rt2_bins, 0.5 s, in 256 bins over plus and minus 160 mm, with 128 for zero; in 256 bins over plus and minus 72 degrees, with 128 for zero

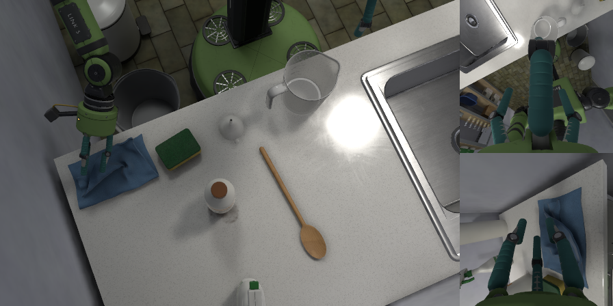R 401 -636 987, 63 -51 -58, -77 -36 -52, 38. L 408 -61 1323, 0 0 -100, 0 -100 0, 102. Camera 711 -426 2055, -20 8 -98, 39 92 0

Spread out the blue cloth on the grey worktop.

0 148 102 115 134 147 94 160 128 128 128 128 128 128 0
